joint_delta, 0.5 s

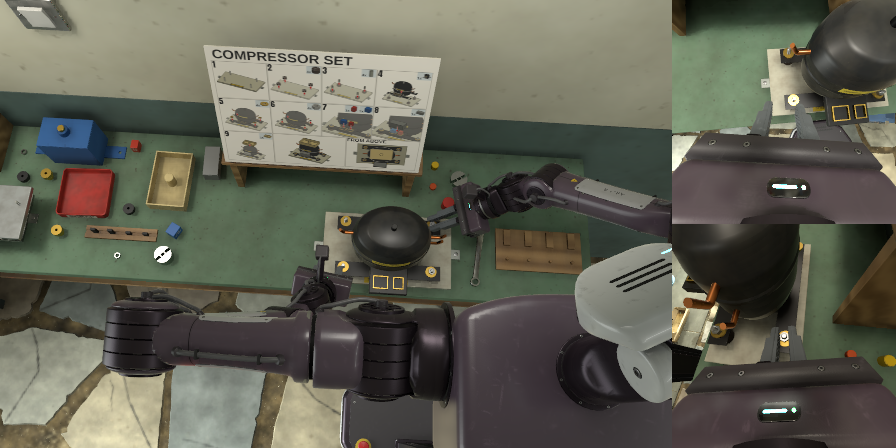R joints 56 18 -105 64 -26 22 -145, 432 72 59, -13 73 -67, 98 18 0, 12. L joints 21 90 -98 127 24 -29 -113, 291 305 129, 56 -10 -82, -17 -98 0, 32. Torso joints 939. Base. Camera -15 275 1339, 32 2 -95, 5 -100 0

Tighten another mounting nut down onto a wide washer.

R409579569634614295596488 L500499500498500500500500 T501 B500500500
